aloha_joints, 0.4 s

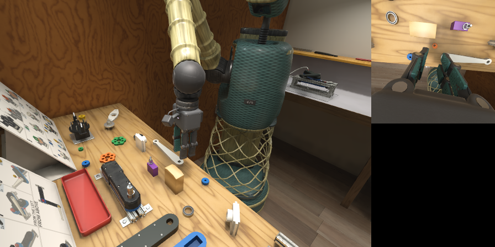R joints 147 17 20 102 -32 -52 72, 746 -187 107, 3 0 -100, -68 -73 -1, 32. Torso joints 454. Base. Camera 1228 -39 485, -83 -25 -49, -31 95 4
[2.558, 0.290, 0.344, 1.788, -0.561, -0.906, 1.259, 0.29, 0.454, 0.000, 0.000, 0.000]

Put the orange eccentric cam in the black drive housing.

[2.535, 0.290, 0.341, 1.767, -0.556, -0.918, 1.243, 0.29, 0.455, 0.000, 0.000, 0.000]
